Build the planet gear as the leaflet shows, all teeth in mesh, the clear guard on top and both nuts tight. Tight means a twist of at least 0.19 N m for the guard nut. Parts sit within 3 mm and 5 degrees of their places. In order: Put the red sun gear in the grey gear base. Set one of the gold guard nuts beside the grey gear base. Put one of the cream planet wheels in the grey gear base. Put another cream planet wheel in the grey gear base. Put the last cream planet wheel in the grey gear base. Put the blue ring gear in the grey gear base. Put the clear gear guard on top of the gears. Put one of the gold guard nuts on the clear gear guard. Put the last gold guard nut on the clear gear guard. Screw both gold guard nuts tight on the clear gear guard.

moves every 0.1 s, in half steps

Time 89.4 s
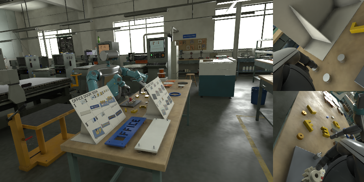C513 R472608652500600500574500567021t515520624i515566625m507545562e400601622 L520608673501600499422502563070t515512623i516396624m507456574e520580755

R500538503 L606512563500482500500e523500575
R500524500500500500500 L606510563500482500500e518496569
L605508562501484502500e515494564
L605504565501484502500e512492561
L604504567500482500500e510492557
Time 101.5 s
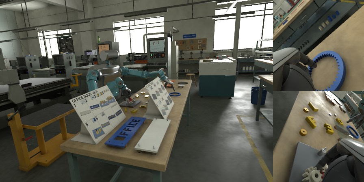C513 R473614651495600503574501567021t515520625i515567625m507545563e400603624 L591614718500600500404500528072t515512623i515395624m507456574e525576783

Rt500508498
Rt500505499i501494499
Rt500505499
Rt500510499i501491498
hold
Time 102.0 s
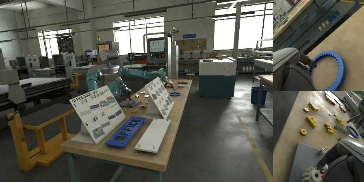C513 R473614651495600503574501567021t515520624i515567625m507545563e400603624 L591614718500600500404500528072t515512623i515395624m507456574e525576783

Rt501508499i501492498
Rt501507499m500501499
Rt501505499i501494498
Rt500505499i501495499m499500500
Rt500505499m500499501
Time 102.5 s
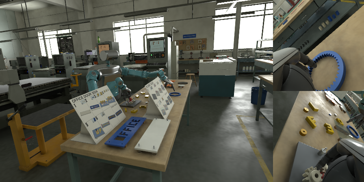C513 R473614651495600503574501567022t515519624i515566625m506545563e400603624 L591614718500600500404500528072t515512623i515395624m507456574e525576783

Rt501510498i501492498
Rt501511498i501490497
Rt501509499i501492498m500501500
Ri501492498m500501499
Rt500510499i501491498
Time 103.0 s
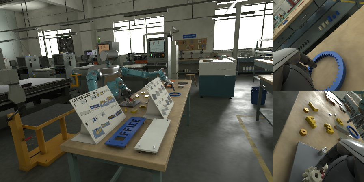C513 R473614651495600503574501567021t515520624i515566625m507545563e400603624 L591614718500600500404500528072t515512623i515395624m507456574e525576783

hold
Rt500508499i501492498
Rt500507499
Rt500506499i501493499
Ri501494499
R500502500t501505499m500500501
Ri501495499
R500504500t500504499m500499502
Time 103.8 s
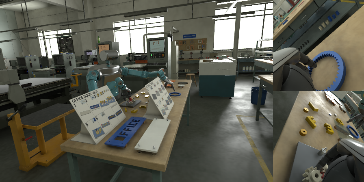C513 R473614651495600503574501567022t515520624i515567625m507545563e400603624 L591614718500600500404500528072t515512623i515395624m507456574e525576783

Rt500506499i501494499
Rt501509499i501492498
R500502500t501512498i501489497m500500499
R499498498t501513498
R497500500t500511498
R498498501m500501499
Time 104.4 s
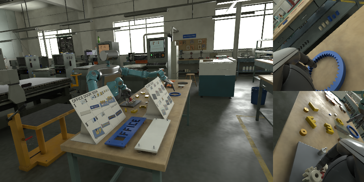C513 R473615651495600503574501567020t515520624i515566625m507544564e399603624 L591615718500600500404500528072t515512623i515395624m507456574e525576783

R502496503t501510499
R504498502t501509499i502491498
R503502500
R500504500t500508499i501492498
Ri500493498
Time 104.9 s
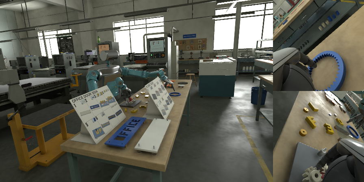C513 R473615651495600503574501567021t515520624i516566625m507545563e400603624 L591614718500600500404500528072t515512623i515395624m507456574e525576783

R500504500t501507499
R500504500
R500504500
R500504500t500508499
R497504500
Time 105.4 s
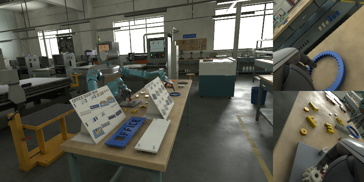C513 R473615651495600503574501567022t515520624i515566625m507545563e400604624 L591614718500600500404500528072t515512623i515395624m507456574e525576783

R498504501
R500504500
R500504500
Rt501504499i501494499
R500502500m500499501
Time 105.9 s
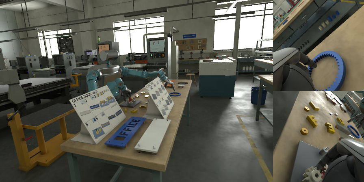C513 R473616651495600503574501567021t515520624i515567625m507545563e399604625 L591614718500600500404500528072t515512623i515395624m507456574e525576783

R500504500i501495499m500499502
R500504500i501496499m500499503
R500504500i501495499
R500504500t501506499
R500504500t501507499i501494499
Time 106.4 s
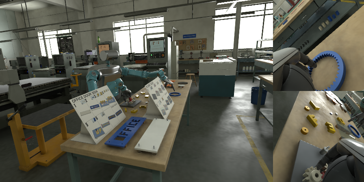C513 R473617651495600503574501567021t515520624i515567625m507544566e399604625 L591614718500600500404500528072t515512623i515395624m507456574e525576783

R498504501i501493499m500500499
hold
R500504500
Rt501507499m500501499
R500504500t501504500i501495499
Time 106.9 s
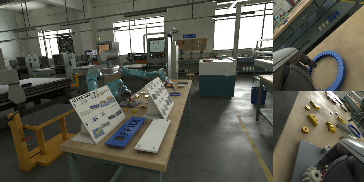C513 R473618651495600503574501567021t515520624i515567626m507544565e398605625 L591614718500600500404500528072t515512623i515395624m507456574e525576783

hold
R498504501i500495499m500499501
R498504501i500496499m500499502
R500504500t501503500m500499502
R500504500m500500502
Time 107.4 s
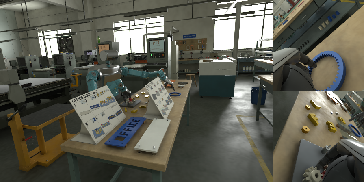C513 R473619651495600503574501567021t515520624i515567626m507544566e398605625 L591614718500600500404500528072t515512623i515395624m507456574e525576783

hold
R500502500
R500504500m500500501
hold
R500504500
hold
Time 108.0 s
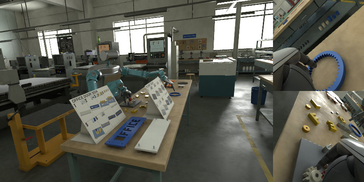C513 R473620651495600503574501567021t515519625i515567625m507544567e398605625 L591614718500600500404500528072t515512623i515395624m507456574e525576783

R498506501
Rt501505499
R499504498t501506499i501495499m500500499
Rt501508499i501494499m500500498
Rt501510498i501491498m500500497
R500500500t501510498
Rm500501498
Rt501509499i501490498
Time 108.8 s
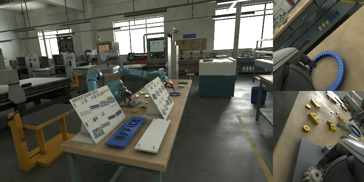C513 R473620651495600503574501567021t515521624i515567625m507544564e398605625 L591615718500600500404500528072t515512623i515395624m507456574e525576783

hold
hold
Rt500505499i501494498m500500499
Rt500502499i501497499m500500501
Rm500499502
Rt501505499i501496499m500499503
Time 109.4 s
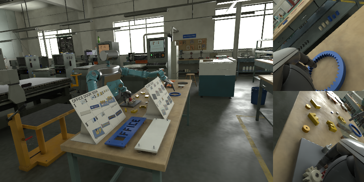C513 R473620651495600503574501567022t515519624i515567625m507544564e398605625 L591614718500600500404500528072t515512623i515395624m507456574e525576783

Rt501507499i501494499
Rt501509499i501492498m500501500
Rt501509499m500501498
hold
Rm500500498
hold
Rt501508499i501493499
hold
Rt501507499
hold
Rt500504500i500494499
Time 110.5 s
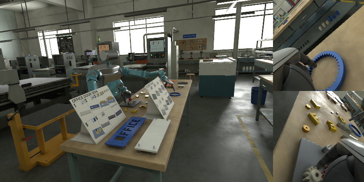C513 R473620651495600503574501567021t515520624i515567625m507545563e398605625 L591614718500600500404500528072t515512623i515395624m507456574e525576783

Rm500500501
Ri500495499m500500502
Rt500503499i501496499
Rm500500503
hold
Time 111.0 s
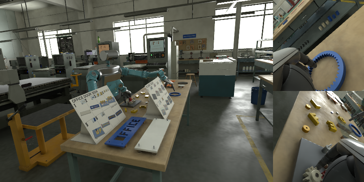C513 R473620651495600503574501567022t515519624i515567625m507544565e398605625 L591614718500600500404500528072t515512623i515395624m507456574e525576783

Rt500504500
Rt500506500i500495499
Rt501507499i501494499
Ri501495499m500500499
Rt500504499
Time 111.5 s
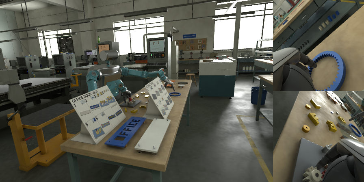C513 R473620651495600503574501567021t515520624i515567625m507544566e398605625 L591614718500600500404500528072t515512623i515395624m507456574e525576783

hold
hold
Rt500505500
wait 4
Rt500503499i500496499m499500501
hold
hold
Rt501505499m500500501
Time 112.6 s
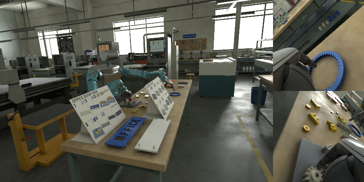C513 R473620651495600503574501567022t515519624i515567625m506544567e398605625 L591614718500600500404500528072t515512623i515395624m507456574e525576783

Rt501507499i501494499
Rm500500499
Rm500500498
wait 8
Rt501505500
hold
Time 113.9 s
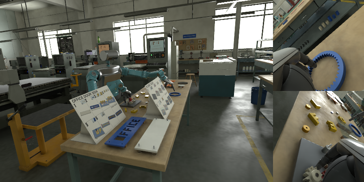C513 R473620651495600503574501567021t515520624i515567625m506544565e398605625 L591614718500600500404500528072t515512623i515395624m507456574e525576783

Ri500495499
hold
Rm500500501
Rt500503499i501496499
Rm500500502
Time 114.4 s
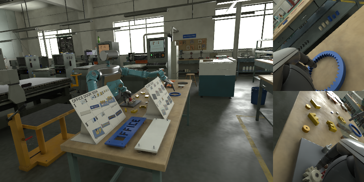C513 R473620651495600503574501567021t515520625i515567625m506544566e398605625 L591614718500600500404500528072t515512623i515395624m507456574e525576783

hold
Rt500505499i500495499
Rt501508499i501494499m500500499
Ri501493498m500500498
Rm500501497
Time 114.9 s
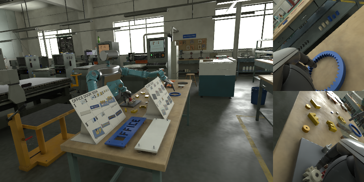C513 R473620651495600503574501567021t515520624i515567625m506544565e398605625 L591614718500600500404500528072t515512623i515395624m507456574e525576783

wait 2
Rt501508499i501492499m500500499
Li501500500m499500503
Li502500500m499499517
Li504499500m498480539
Li505499500m498455545
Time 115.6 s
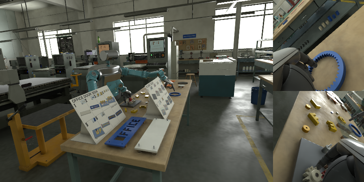C513 R473620651495600503574501567021t515520624i515567626m506545563e398605625 L591614718500600500404500528071t515512623i517395624m506457586e525576783

Lm499446531
Lm500458510
Lm500478500
Lm500491499
hold
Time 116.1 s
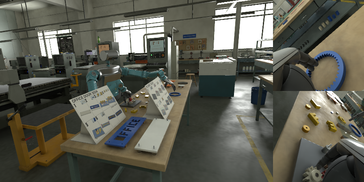C513 R473620651495600503574501567021t515520624i515567626m506545563e398605625 L591614718500600500404500528096t515512623i521394624m504395625e525576783

Rt501506499i501493498
Rt500504500i500494499
Ri500495499m500500501
Rm500500502
Rt501503500i501496499
Rm500499503
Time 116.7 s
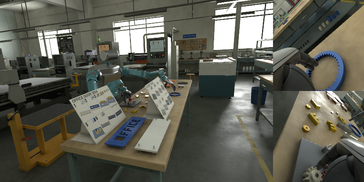C513 R473620651495600503574501567022t515519625i515567625m506545565e398605625 L591614718500600500404500528096t515512623i521394624m504394625e525576783

hold
Rt500504499i500496499
Rm500500501
hold
Rt501505499
Rt501506499i501495499
Rm500500499
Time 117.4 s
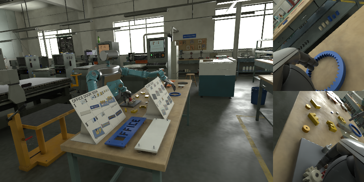C513 R473620651495600503574501567021t515520624i515567625m506544567e398605625 L591614718500600500404500528096t515512623i521394624m504394625e525576783

Ri501494499
Rm500501499
Rm500501499
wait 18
Rt500503500i500497500 L500518500t500489502i500510502m500505500
Rt500501500i500499500 L502536499t500484502i500515502m500511500
R500500500t500499500i500501500 L503542498t500484501i500514501m500512500
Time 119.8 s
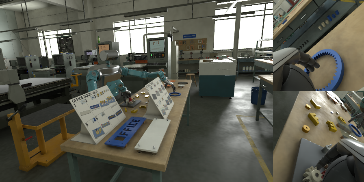C513 R473620651495600503574501567022t515519624i515567626m506545565e398605625 L592618717500600500404500528086t515503624i521404626m504399625e525577783

R499496498t500498500i500502500 L502536499t500488500i500510500m500512500
R499480498t500498500i500502500 L502526499t500489500i500510500m500512500
R500464500t500497500i500502500 L501518502t500487500i500510500m500512500
R502452499t500493500i500511499m500499503 L501510502t500488500i500510500m500512500
R502446493500502500500t500488500i500516500m500499505 Lt500490500i500511500m500512500
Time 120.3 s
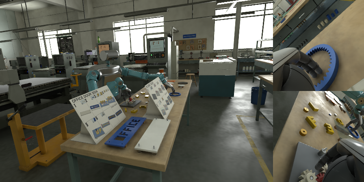C513 R473613651496600503574501567029t515515624i515573626m506544566e400602624 L592624717500600500404500528048t515483625i521421626m504419625e524580783

R511446475499510498500t500484500i500518500m500500506 Lt500491500i500513500m500512500
R522450449499524498500t500483500i500517500m500500505 Lt500491500i500514500m500512500
R532466419497538500500t500490500 Lt500490500i500514500m500512500
R540486399496548498500t500497500m500500502 Lt500489500i500508500m500512500
R543496394495552496500 Lt500496500i500506499m500506500
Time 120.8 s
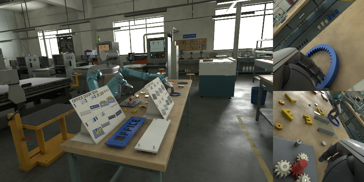C513 R480603635497600502589502546059t515496624i515596626m506544573e404595620 L592624717500600500404500528015t515469625i521439626m504438626e524580783

R541498398495550496500 Lt500498500m500504500
R533500416495540496500 Lt501492497i500508497m500502498
R524502438496528498500 Lt501485494i499512496m500504497
R512502466496516498500 L499494498t502482494i499513496m500505498
L499484498t502481493i499513495m500505498
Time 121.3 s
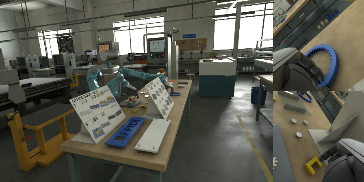C513 R488603616499600500599501516059t515497625i515596626m506544574e405592618 L592624717500600500404500528011t515467624i521442626m504441625e524580783

R499500498 L500464500t502478492i499515494m500506497
L500444500t502479492
L492426496t502481493
L477420489500502500500
L452428478500516500500
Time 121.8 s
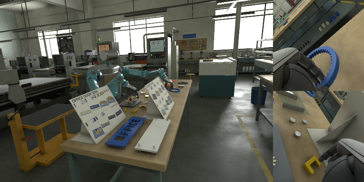C513 R488603616500600499599500516059t515497625i515596626m506544574e405592618 L591611717500600500404500528010t515466624i521442626m504441625e525574783

L425446466498530501500e503484520
L404470454497538500500e500496520
L392490448497542500500e498508514
L383500445498544501500e496514505
L380502444498544501500e498512497
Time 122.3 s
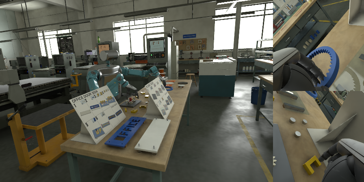C513 R488603616500600499599500516059t515497625i515596626m506544574e405592618 L565601704501600498419501559010t515466624i521442626m504441625e525574787

L379500443498544501500
L379500443498544501500
L380500442496544501500
L381502443496542501500
L383504445497542500500
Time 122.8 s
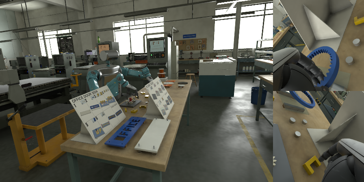C513 R488603616500600499599500516059t515497625i515596626m506544574e405592618 L533601688500600496448503585010t515466624i521442626m504441625e525578780

L383502445497542500500
L383500445497542500500e493504443
L381500443497542500500
L384500444496544498500
L391500446496542498500
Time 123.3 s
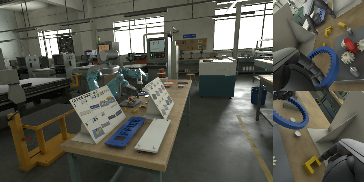C513 R488603616500600499599500516059t515497625i515596626m506544574e405592618 L505602674499600495481505598010t515466624i521442626m504441625e522580764

L399502450496540498500
L408510456497538500500
L435528469497524500500
L463544483500510500500
L485550493500504500500
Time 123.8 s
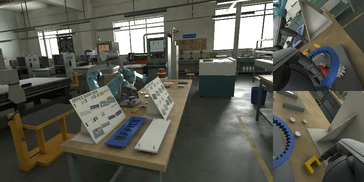C513 R488603616500600499599500516059t515497625i515596626m506544574e405592618 L482607662499600493511507599010t515466624i521442626m504441625e517584751

L496546498
L501528502
L501510502t503482494i499514494m501505498
L500500500
hold
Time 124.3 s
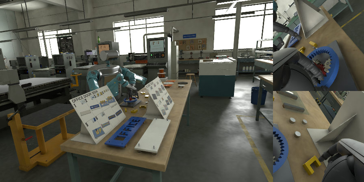C513 R488603616500600499599500516059t515497625i515596626m506544574e405592618 L482614662499600493512507599010t515466624i520441626m504441625e516587752

L500500500498500501500
L503502500497502502500
L504506499495504504500t503481493i500516494
L503510500
L501512502500502503500
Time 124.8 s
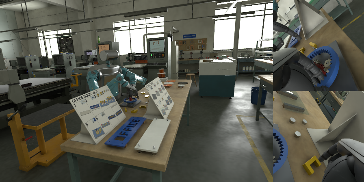C513 R488603616500600499599500516059t515497625i515596626m506544574e405592618 L482615662497600491513510599010t515466624i521442626m505441625e516589754

L500510500
L502510499
L500510500
L500510500
L500510500
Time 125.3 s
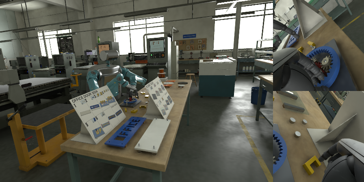C513 R488603616500600499599500516059t515497625i515596626m506544574e405592618 L482618662496600491514510599010t515466624i521442626m505441625e515590755

L502512499
L502512499
L499508498
L500500500
Lt502482494i499515494
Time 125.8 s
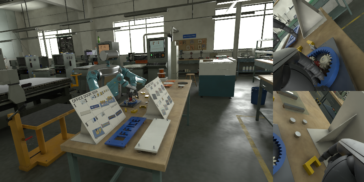C513 R488603616500600499599500516059t515497625i515596626m506544574e405592618 L482619662496599491514510599010t516466624i521442626m505441625e515591755

hold
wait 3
Lt501487496i499510496m500503499
L499498498t500496499i500503499m500501500
Lt500501500i500499500m500499500
L500496500t500501500i500499500m500499500
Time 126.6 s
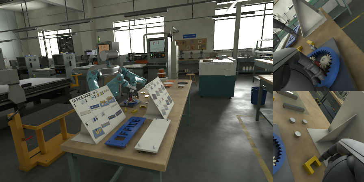C513 R488603616500600499599500516059t515497625i515596626m506544574e405592618 L482619662496600491514510599012t516468624i522440626m505440625e515591755

L500486500t500502500i500498500m500498500
R501500502 L501476502t500502500i500498500m500497500
R516504515503504498500 L500468500t500506500i500492500m500494500
R536508533508510497500 L501466502t500504500i500493500
R560514551515516497500 L506458505i500496499
